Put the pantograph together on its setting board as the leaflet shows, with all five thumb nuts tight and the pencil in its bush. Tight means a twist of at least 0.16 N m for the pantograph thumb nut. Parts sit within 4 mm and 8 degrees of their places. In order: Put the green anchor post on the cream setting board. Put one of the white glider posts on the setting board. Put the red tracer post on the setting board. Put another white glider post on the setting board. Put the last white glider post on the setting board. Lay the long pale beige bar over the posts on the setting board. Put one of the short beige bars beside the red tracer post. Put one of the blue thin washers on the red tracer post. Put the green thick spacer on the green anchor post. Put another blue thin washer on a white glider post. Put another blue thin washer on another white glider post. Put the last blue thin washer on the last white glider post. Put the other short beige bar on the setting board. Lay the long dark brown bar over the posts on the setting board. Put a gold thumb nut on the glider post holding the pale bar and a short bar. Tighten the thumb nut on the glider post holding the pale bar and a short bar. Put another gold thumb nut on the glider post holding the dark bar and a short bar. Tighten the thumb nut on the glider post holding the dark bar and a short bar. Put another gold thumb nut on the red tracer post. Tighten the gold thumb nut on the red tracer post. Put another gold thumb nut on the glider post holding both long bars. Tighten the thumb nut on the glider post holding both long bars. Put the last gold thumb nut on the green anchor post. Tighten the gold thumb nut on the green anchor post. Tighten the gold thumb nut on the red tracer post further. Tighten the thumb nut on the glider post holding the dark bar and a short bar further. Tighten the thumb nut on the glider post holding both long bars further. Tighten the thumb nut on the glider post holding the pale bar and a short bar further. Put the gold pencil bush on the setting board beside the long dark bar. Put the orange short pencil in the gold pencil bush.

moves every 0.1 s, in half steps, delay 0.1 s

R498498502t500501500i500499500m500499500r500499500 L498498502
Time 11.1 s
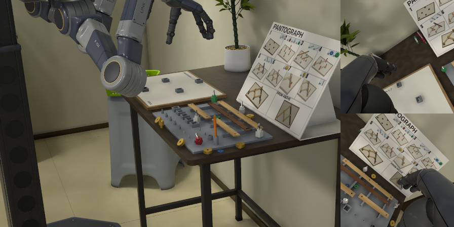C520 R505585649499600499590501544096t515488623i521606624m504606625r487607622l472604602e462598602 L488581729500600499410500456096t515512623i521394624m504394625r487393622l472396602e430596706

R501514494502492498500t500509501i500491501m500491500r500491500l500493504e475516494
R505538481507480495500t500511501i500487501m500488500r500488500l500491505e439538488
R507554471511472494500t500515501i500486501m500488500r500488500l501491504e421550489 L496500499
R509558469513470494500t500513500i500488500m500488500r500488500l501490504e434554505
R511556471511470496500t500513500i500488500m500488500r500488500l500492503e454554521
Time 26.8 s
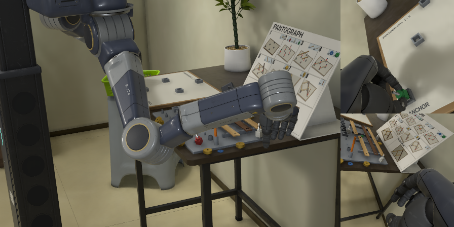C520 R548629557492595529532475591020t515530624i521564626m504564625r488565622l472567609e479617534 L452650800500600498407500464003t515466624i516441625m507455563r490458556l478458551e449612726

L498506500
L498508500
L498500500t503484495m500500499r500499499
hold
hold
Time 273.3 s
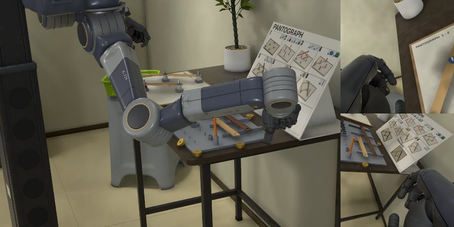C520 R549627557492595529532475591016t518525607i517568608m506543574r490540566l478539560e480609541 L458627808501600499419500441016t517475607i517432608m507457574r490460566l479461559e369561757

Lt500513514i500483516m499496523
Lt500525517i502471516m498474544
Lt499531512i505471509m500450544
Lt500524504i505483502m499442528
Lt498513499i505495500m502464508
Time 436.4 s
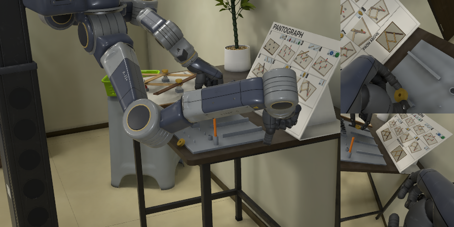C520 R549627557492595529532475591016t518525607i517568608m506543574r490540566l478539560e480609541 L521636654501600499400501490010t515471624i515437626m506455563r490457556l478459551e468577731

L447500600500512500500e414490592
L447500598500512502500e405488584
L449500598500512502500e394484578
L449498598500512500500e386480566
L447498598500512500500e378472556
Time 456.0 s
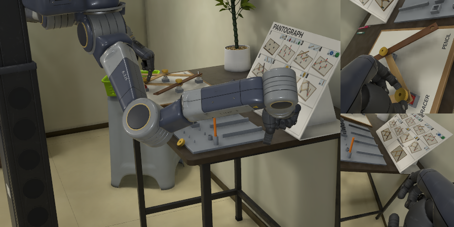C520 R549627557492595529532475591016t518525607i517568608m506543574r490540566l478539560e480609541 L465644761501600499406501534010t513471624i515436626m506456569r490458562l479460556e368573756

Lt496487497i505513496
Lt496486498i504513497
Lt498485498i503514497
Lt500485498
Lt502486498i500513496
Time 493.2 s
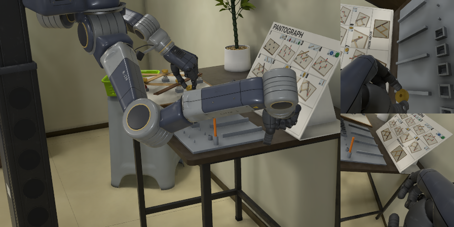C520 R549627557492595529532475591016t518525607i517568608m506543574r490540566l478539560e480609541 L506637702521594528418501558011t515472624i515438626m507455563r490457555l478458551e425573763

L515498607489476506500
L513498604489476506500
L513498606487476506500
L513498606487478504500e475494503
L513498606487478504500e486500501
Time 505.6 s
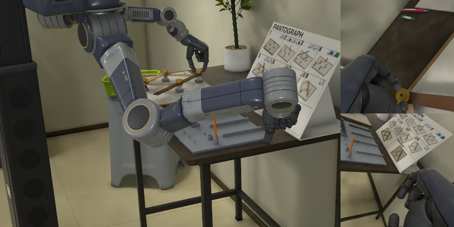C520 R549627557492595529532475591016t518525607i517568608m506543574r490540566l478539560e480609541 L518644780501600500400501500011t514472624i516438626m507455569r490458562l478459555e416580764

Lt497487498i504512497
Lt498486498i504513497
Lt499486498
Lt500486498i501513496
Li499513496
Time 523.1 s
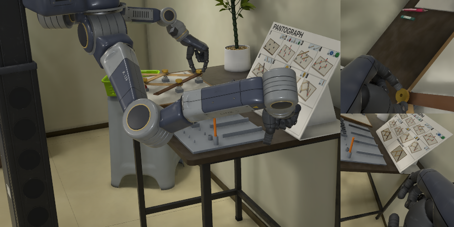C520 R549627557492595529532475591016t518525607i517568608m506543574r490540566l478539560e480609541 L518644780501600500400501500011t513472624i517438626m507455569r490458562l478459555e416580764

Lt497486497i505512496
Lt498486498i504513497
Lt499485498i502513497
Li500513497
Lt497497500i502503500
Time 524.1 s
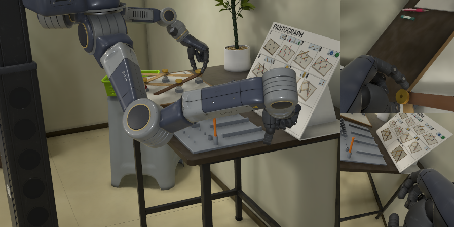C520 R549627557492595529532475591016t518525607i517568608m506543574r490540566l478539560e480609541 L518644780501600500400501500006t499469624i530441626m507455569r490458562l478459555e416580764

Lt514506500i486494500
Lt510501500i490500500
Lt506494499i496507499
Lt502488498i500512498
Lt501487498i501512498
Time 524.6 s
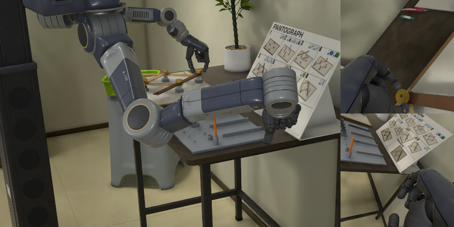C520 R549627557492595529532475591016t518525607i517568608m506543574r490540566l478539560e480609541 L518644780501600500400501500015t515475624i516436626m507455569r490458562l478459555e416580764

Lt498489498i502511498
Lt498489498i503511497
Lt497489497i504512496
Lt497488497i504512496
Lt497487497i504512496
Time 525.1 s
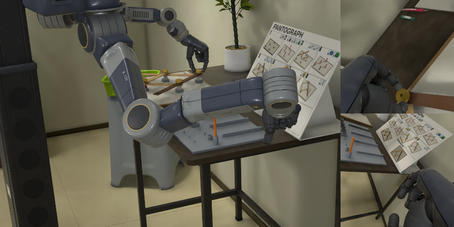C520 R549627557492595529532475591016t518525607i517568608m506543574r490540566l478539560e480609541 L518644780501600500400501500011t512472624i518438626m507455569r490458562l478459555e416580764

Lt497486498i503512497
Lt499485498i503513497
Lt500486499i501513497
Lt502487498
Lt497499500i503501500
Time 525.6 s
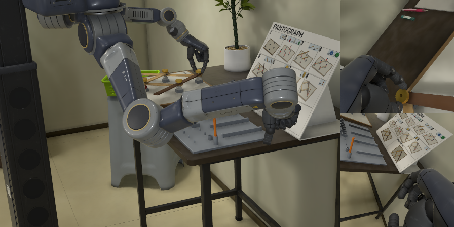C520 R549627557492595529532475591016t518525607i517568608m506543574r490540566l478539560e480609541 L518644780501600500400501500005t504469624i526441626m507455569r490458562l478459555e416580764

Lt496502500i504498500
Lt498503500i503497500
Lt503506500i497494500
Lt510508500i491492500
Lt514507500i486493500
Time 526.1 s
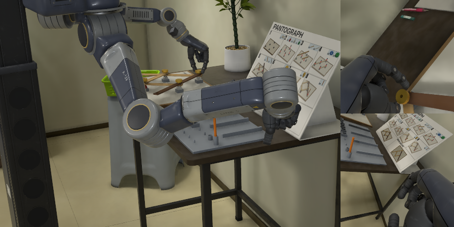C520 R549627557492595529532475591016t518525607i517568608m506543574r490540566l478539560e480609541 L518644780501600500400501500007t500470624i530440626m507455569r490458562l478459555e416580764

Lt512503499i489497499
Lt507497499i493504499
Lt503490498i498510498
Lt502487498i501513498
Lt499489498
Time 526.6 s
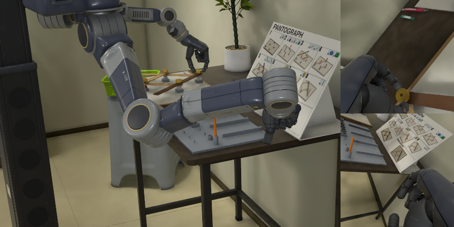C520 R549627557492595529532475591016t518525607i517568608m506543574r490540566l478539560e480609541 L518644780501600500400501500013t515473624i515437625m507455569r490458562l478459555e416580764

Lt498489498i503511497
Lt497489498
Lt497488498i504512497
Lt497487498i504512497
Lt497486498i504513497
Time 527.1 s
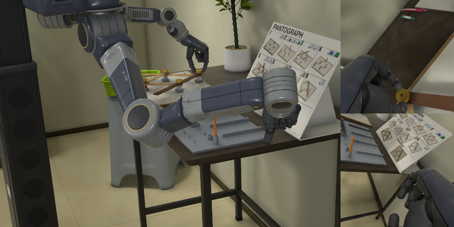C520 R549627557492595529532475591016t518525607i517568608m506543574r490540566l478539560e480609541 L518644780501600500400501500011t512472624i517438626m507455569r490458562l478459555e416580764

Lt498486498i503513497
Lt500486498i502513496
Lt502486498i500513496
Lt497498500i503502500
Lt496501500i504499500
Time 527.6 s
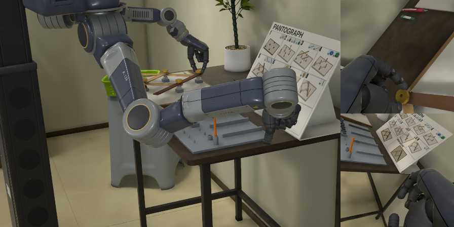C520 R549627557492595529532475591016t518525607i517568608m506543574r490540566l478539560e480609541 L518644780501600500400501500004t503467624i527442626m507455569r490458562l478459555e416580764

Lt496502500i503498500
Lt500504500i499495500
Lt507507500i493493500
Lt514508500i488493500
Lt514506500i487495500
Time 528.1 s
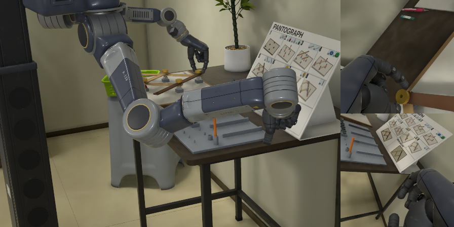C520 R549627557492595529532475591016t518525607i517568608m506543574r490540566l478539560e480609541 L518644780501600500400501500010t501471624i528438626m507455569r490458562l478459555e416580764

Lt510500499i492501499
Lt505492498i497508498
Lt502487498i501513498
Lt498488498i501512498
Li502511497
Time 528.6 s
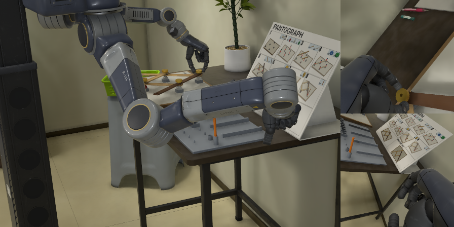C520 R549627557492595529532475591016t518525607i517568608m506543574r490540566l478539560e480609541 L518644780501600500400501500012t516473624i516437626m507455569r490458562l478459555e416580764

Lt497489498
Lt498488497i504511496
Lt497487498i504512497
Lt497486498i504512497
Lt497486498i503513497
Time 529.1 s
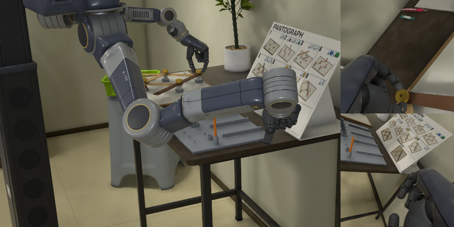C520 R549627557492595529532475591016t518525607i517568608m506543574r490540566l478539560e480609541 L518644780501600500400501500011t511472624i518438626m507455569r490458562l478459555e416580764

L498500500t499485498i502513497
Li501513497
Lt497496499i503503499
Lt497499499i504501499
Lt496501500i504498500
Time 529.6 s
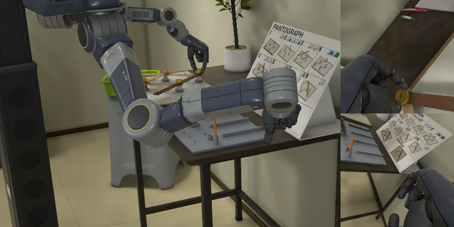C520 R549627557492595529532475591016t518525607i517568608m506543574r490540566l478539560e480609541 L518644780501600500400501500004t503468624i527442627m507455569r490458562l478459555e416580764

Lt498503500i501497500
Lt504506500i496494500
Lt511508500i489493500
Lt515507500i487494500
Lt511502500i489498500
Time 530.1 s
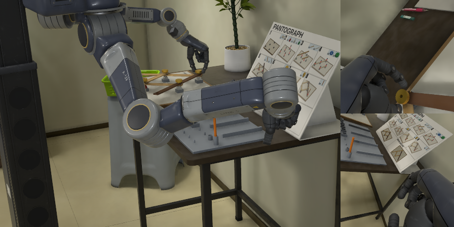C520 R549627557492595529532475591016t518525607i517568608m506543574r490540566l478539560e480609541 L518644780501600500400501500012t504473624i526437626m507455569r490458562l478459555e416581764

Lt506495499i495505499
Lt502489498i499511498
Lt502487498i501513497
Lt499489498i502511497
Lt498489498i503511497
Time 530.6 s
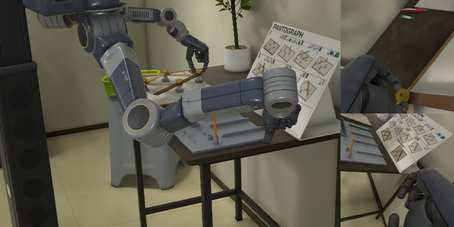C520 R549627557492595529532475591016t518525607i517568608m506543574r490540566l478539560e480609541 L518644780501600500400501500011t515473624i515438626m507455569r490458562l478459555e416580764

Lt497489498i504511497
Lt497488498i504512497
Lt497487498i504512497
Lt498486498i504513497
Lt499486498
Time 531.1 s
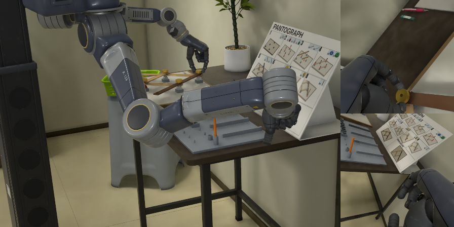C520 R549627557492595529532475591016t518525607i517568608m506543574r490540566l478539560e480609541 L518644780501600500400501500010t509471624i521439626m507455569r490458562l478459555e416580764

Lt500486498i501513497
Lt502487498i499513496
Lt497498500i503502500
Lt496501500i504498500
Lt497503500
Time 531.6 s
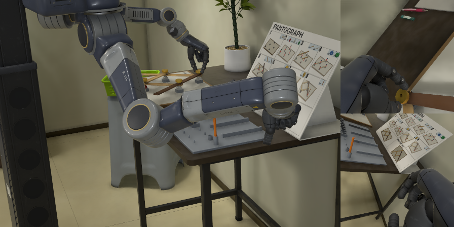C520 R549627557492595529532475591016t518525607i517568608m506543574r490540566l478539560e480609541 L518644780501600500400501500003t502467624i528443626m507455569r490458562l478459555e416580764

Lt501505500i498495500
Lt509508500i492493500
Lt514507500i487493500
Lt513504499i488496499
Lt508498499i493502499
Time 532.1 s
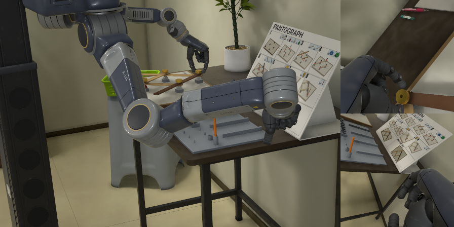C520 R549627557492595529532475591016t518525607i517568608m506543574r490540566l478539560e480609541 L518644780501600500400501500014t507474625i523435626m507455569r490458562l478459555e416580764

Lt504492498i498509498
Lt502488498i501512498
Lt499488498i501512497
Lt498489498i502511497
Lt497489498
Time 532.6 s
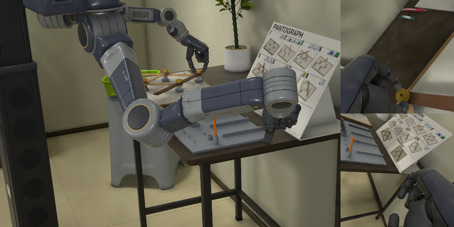C520 R549627557492595529532475591016t518525607i517568608m506543574r490540566l478539560e480609541 L518644780501600500400501500011t515473624i516438626m507455569r490458562l478459555e416580764

Lt498488498i504511497
Lt497487498i504512497
Lt497487498i504513497
L498500500t498486498i503513497
Lt499486498i502513497
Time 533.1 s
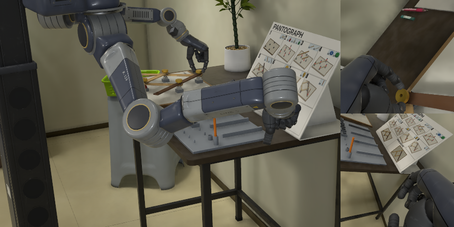C520 R549627557492595529532475591016t518525607i517568608m506543574r490540566l478539560e480609541 L518644780501600500400501500009t508471624i522439626m507455569r490458562l478459555e416580764

Lt501486498i500513496
Lt497497500i503503500
Lt496500500i504500500
Lt496501500i504498500
Lt500503499i501496499
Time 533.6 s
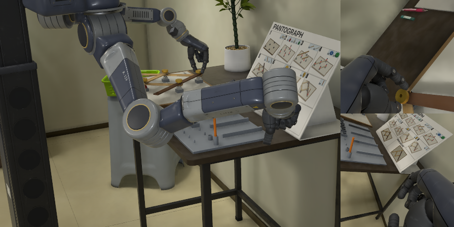C520 R549627557492595529532475591016t518525607i517568608m506543574r490540566l478539560e480609541 L518644780501600500400501500004t502468624i528442627m507455569r490458562l478459555e416580764

Lt506507500i495493500
Lt512508500i488492500
Lt514507500i486494500
Lt510501499i490500499
Lt505494499i496507499
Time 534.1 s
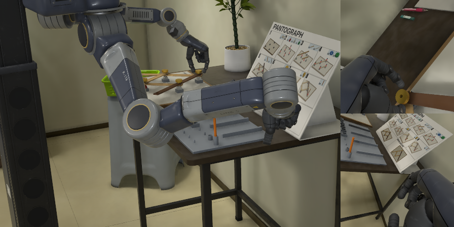C520 R549627557492595529532475591016t518525607i517568608m506543574r490540566l478539560e480609541 L518644780501600500400501500016t510475624i520434626m507455569r490458562l478459555e416581764

Lt502488498i500512498
Lt501487498i501512498
Lt499489498i502511497
Lt498489498i503511497
Lt497489498i504512497
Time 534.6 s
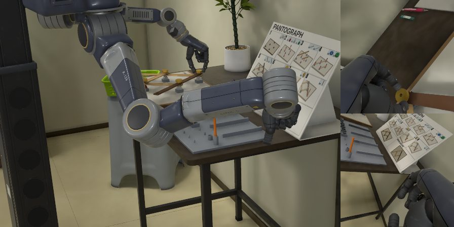C520 R549627557492595529532475591016t518525607i517568608m506543574r490540566l478539560e480609541 L518644780501600500400501500011t515472624i515437626m507455569r490458562l478459555e416581764

Lt497488498i504512497
Lt497487498i504512497
Lt497486498i503513497
Lt499485498i503513497
Lt500485498i501513496
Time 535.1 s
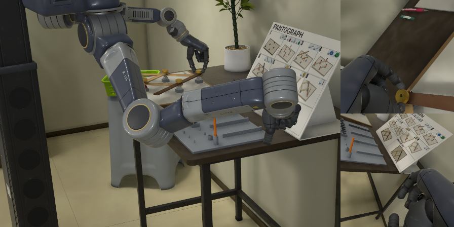C520 R549627557492595529532475591016t518525607i517568608m506543574r490540566l478539560e480609541 L518644780501600500400501500009t507471625i523439626m507455569r490458562l478459555e416580764

Li500513496
Lt496499499i503501499
Lt495502500i504498500
Lt498504500i502497500
Lt503506500i497494500
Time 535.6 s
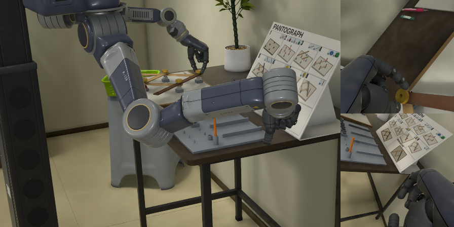C520 R549627557492595529532475591016t518525607i517568608m506543574r490540566l478539560e480609541 L518644780501600500400501500004t500467624i530442626m507455569r490458562l478459555e416581764

Lt510507500i490493500
Lt514507500i486493500
Lt513503500i489497500
Lt508497499i494504499
Lt504490498i499510498
